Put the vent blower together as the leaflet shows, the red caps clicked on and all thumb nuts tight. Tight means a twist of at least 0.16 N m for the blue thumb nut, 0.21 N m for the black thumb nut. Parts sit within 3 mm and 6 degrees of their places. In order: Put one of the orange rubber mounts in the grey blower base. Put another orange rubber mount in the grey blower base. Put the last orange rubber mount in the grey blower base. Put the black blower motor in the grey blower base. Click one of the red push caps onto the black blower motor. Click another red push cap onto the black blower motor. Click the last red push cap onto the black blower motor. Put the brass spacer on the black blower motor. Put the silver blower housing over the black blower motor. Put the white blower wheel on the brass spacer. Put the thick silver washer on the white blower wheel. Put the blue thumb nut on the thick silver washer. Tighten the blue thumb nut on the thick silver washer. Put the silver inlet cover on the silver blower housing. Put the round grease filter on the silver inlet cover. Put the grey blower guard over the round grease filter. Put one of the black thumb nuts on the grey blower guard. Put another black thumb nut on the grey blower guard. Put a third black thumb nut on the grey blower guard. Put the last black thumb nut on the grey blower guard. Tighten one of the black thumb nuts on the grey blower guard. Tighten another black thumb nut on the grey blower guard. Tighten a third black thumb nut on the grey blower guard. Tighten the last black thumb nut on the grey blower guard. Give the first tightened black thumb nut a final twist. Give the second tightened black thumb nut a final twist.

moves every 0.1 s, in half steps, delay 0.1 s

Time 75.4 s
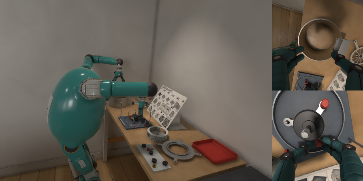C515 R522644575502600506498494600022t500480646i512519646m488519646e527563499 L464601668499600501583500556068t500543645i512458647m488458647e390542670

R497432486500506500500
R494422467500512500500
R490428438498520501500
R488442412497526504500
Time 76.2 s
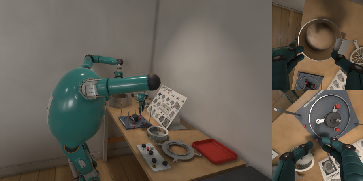C515 R520621549503600505524494597022t500480646i512519646m488519646e525548473 L464601668500600501583500556068t500543645i512458647m488458647e390542670

R504510377497532504500e457494382
R507518377497532504500e449500387
R510520380496530502500e441496393
R512526379496530502500
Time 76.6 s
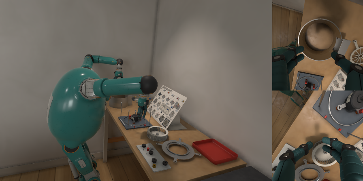C515 R520623522502600504548496588022t500480646i512519646m488519646e516546447 L464601668500600501583500556068t500543645i512458647m488458647e390542670

R518530383498530501500
R522532385498530501500
R524538389497532504500
R525540395496530502500
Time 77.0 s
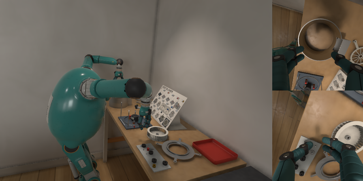C515 R523629495501600502567497575022t500480646i512519646m488519646e501547426 L464601668500600501583500556068t500543645i512458647m488458647e390542670

R522540412498526501500
R519538432498524501500
R514536457498516501500
R507530478497508499500
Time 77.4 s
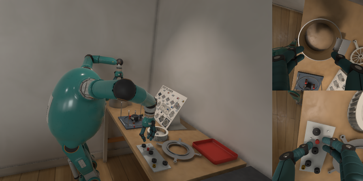C515 R528639474500600501582500558022t500480646i512519646m488519646e490547418 L464601668500600501583500556068t500543645i512458647m488458647e390542670

R503518492
hold
hold
hold
R502518504
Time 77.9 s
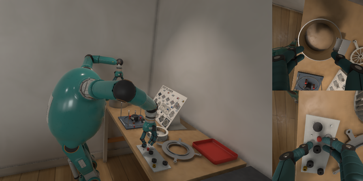C515 R528642472500600500583500556022t500480646i512519646m488519646e491548419 L464601668499600501583500556068t500543645i512458647m488458647e390542670

R504534503
R503536501501500502500
R503530501
R500518500
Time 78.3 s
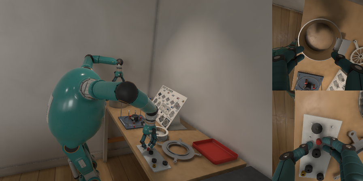C515 R529649473500600500583501556022t500480646i512519646m488519646e494551420 L464601668499600501583500556068t500543645i512458647m488458647e390542670

hold
hold
Rt500504500i500497501m500496500
Rt500505500i500496501
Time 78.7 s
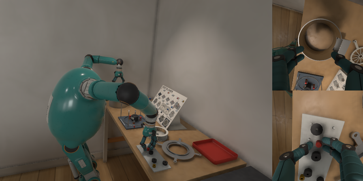C515 R529650473500600500583500556021t500481646i512519646m488519646e495551420 L464601668499600501583500556068t500543645i512458647m488458647e390542670

Rt500505500i500496500m500495500
Rt500505500i500494500m500495500
Rt500505500i500494500m500495500
Rt500505500i500495500m500495500
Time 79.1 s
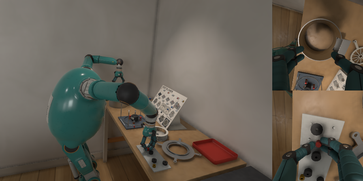C515 R529650473500600500583500556009t500487646i512513647m488513647e495551420 L464601668499600501583500556068t500543645i512458647m488458647e390542670

Rt500501500i500499500m500498500
Rt500506497i500495498m500496498
Rt500511494i500491496m500492496
Rt500516492i500488494m500489495
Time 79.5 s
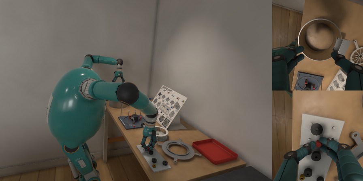C515 R529650473500600500583500556006t500488646i512512647m488512647e495551420 L464601668499600501583500556068t500543645i512458647m488458647e390542670

Rt500514494
Rt500513494
Ri500489496
hold
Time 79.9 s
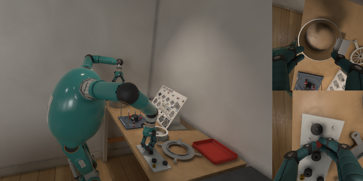C515 R529650473500600500583500556004t500490645i512511646m488511646e495551420 L464601668499600501583500556068t500543645i512458647m488458647e390542670

hold
R501480502
R504458507500504500500
R512446528500512500500
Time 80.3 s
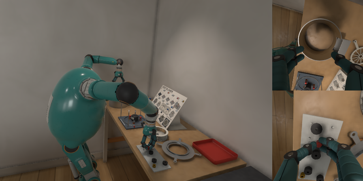C515 R529647473500600500583500556004t500490645i512511646m488511646e494550420 L464601668499600501583500556068t500543645i512458647m488458647e390542670

R524446551499520498500
R533452577499530498500e552496543
R536460601500538500500
R532468614500540500500
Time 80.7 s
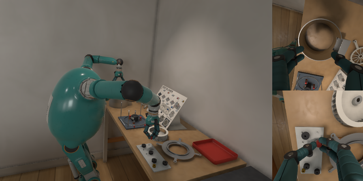C515 R536635490501600499593499536004t500490645i512511646m488511646e503549428 L464601668499600501583500556068t500543645i512458647m488458647e390542670

R520476618500540500500
R506482621499542498500
R493488621501544497500e558502596
R474496619501544497500e550500598
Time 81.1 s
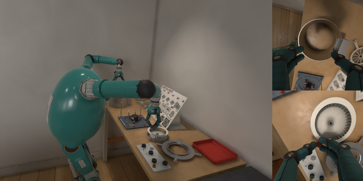C515 R538631516502600498600498505004t500490645i512511646m488511646e518550448 L464601668499600501583500556068t500543645i512458647m488458647e390542670

R458500614499544498500e542504600
R443504608502544499500e532506598
R431508601502542499500e524506595
R420514589502540499500e518508596
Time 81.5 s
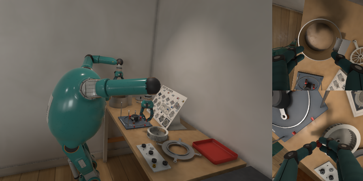C515 R526632540503600497596496473004t500490645i512511646m488511646e526552470 L464601668499600501583500556068t500543645i512458647m488458647e390542670

R418518576501538497500
R424520562501536497500
R438522545502530499500
R458526528501520502500
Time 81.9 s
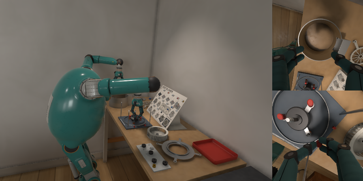C515 R510636555505600497586494449004t500490645i512511646m488511646e527554488 L464601668499600501583500556068t500543645i512458647m488458647e390542670

R478526514501510502500
R492516506502504499500
hold
hold
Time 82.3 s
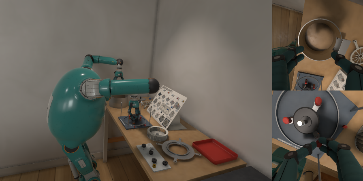C515 R507640557505600497583494445004t500490645i512511646m488511646e528557491 L464601668499600501583500556068t500543645i512458647m488458647e390542670

hold
R501504506
R503510514
R504514512501500497500
R502514508
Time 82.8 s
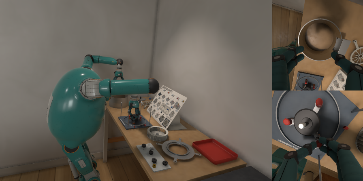C515 R507641558505600497583495445004t500490645i512511646m488511646e528558493 L464601668499600501583500556068t500543645i512458647m488458647e390542670

R499512503
R500512500
R500514500
R500514500
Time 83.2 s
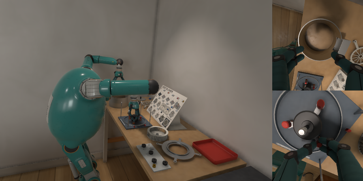C515 R508644559506600497583494445004t500490645i512511646m488511646e528560494 L464601668499600501583500556068t500543645i512458647m488458647e390542670

R500512500
R500512500
R500516500
R502516499
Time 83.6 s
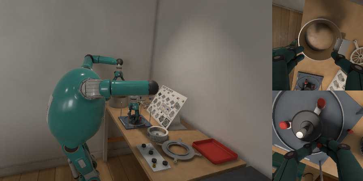C515 R508645559506600497583494445003t500490644i512510646m488511646e528561494 L464601668500600501583500556068t500543645i512458647m488458647e390542670

hold
hold
R499508498
R499502498
R499496498
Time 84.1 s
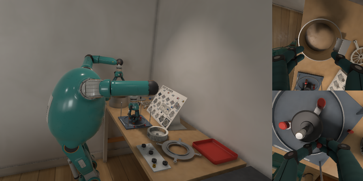C515 R508645559506600497583493445003t500490644i512510646m488511645e528561494 L464602668499600501583500556068t500543645i512458647m488458647e390542670

R499492498
R501492497
hold
hold
Rt500510496i500492496m500492497
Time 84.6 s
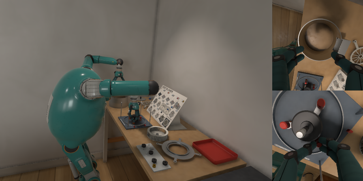C515 R508645559506600497583494445004t500490645i512510647m488511646e528561494 L464601668500600501583500556068t500543645i512458647m488458647e390542670

R500496500t500503499i500497499m500497499
Rt500499500i500501500m500501500
Rt500498500i500502500m500502500
Rt500497500i500503500m500503500
Rt500497499i500504499m500504499
Rt500494500i500507500m500507500
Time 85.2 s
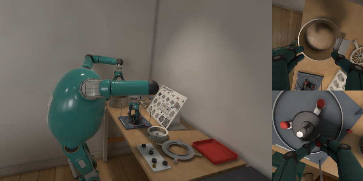C515 R508644559506600497583494445010t500486645i512514647m488514646e528560494 L464601668500600501583500556068t500543645i512458647m488458647e390542670

Ri500506500m500505500
Ri500503500
Rt500498500
R500496500
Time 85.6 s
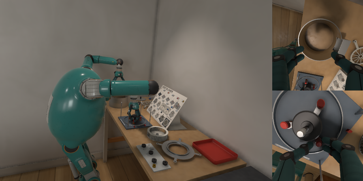C515 R508644559506600497583494445021t500481645i512519647m488519646e528560494 L464601668499600501583500556068t500543645i512458647m488458647e390542670

R499480498e499480498
R502462495
R515462481500502500500
R526470459t500499500i500501500
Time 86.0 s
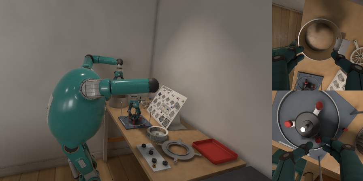C515 R508639558506600498583494445022t500480645i512519647m488519646e527557493 L464601668499600501583500556068t500543645i512458647m488458647e390542670

R542478433501504502500
R556482408501506502500
R560488393501506502500e482482381
R557492388501504502500e471482382
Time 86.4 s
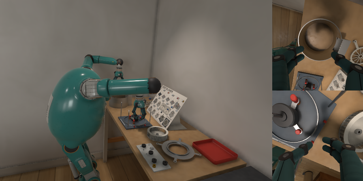C515 R520634538504600498581495441023t500479645i512520647m488519646e526552469 L464601668500600501583500556068t500543645i512458647m488458647e390542670

R551496386500504500500e463486384
R546500384500506500500e454490389
R542500381501506502500e445492393
R539498379e437490400
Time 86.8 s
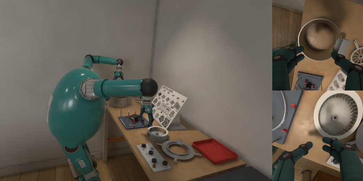C515 R529633516504600499579496439023t500479645i512520647m488519646e519550450 L464601668500600501583500556068t500543645i512458647m488458647e390542670

R529504377498504501500e435492412
R526502376498506501500e429490419
R521506375500506500500e425488428
R515508375501504502500
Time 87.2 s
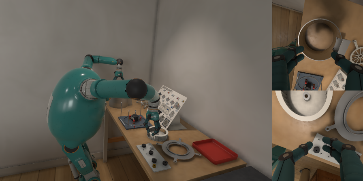C515 R535634488502600499577498436023t500479645i512520647m488519646e504548429 L464601668499600501583500556068t500543645i512458647m488458647e390542670

R510506376500504500500
R503514375498506501500
R498514377500506500500
R493516382501506502500
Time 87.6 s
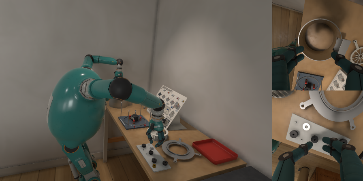C515 R536636457501600500574499432023t500479645i512520647m488519646e483545415 L464601668499600501583500556068t500543645i512458647m488458647e390542670

R492520396
R492522419498504501500
R493526447
R497526472500502500500
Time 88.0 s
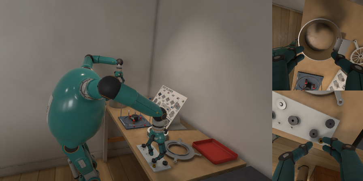C515 R534641439500600500572500430023t500479645i512520647m488519646e476544412 L464601668500600501583500556068t500543645i512458647m488458647e390542670

R499516489
hold
R500500500
hold
R500502500
R498516501
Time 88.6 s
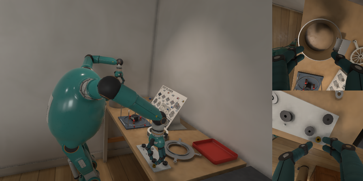C515 R534643437500600500571500430023t500479645i512520647m488519646e477544412 L464601668499600501583500556068t500543645i512458647m488458647e390542670

R498530501
R501532502
R500528500
R500516500
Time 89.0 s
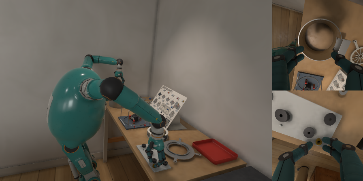C515 R534649438500600500571500430023t500479645i512520647m488519646e480545413 L464601668499600501583500556068t500543645i512458647m488458647e390542670

R500504500500500500500
hold
Rt500505500i500495500m500496500
hold
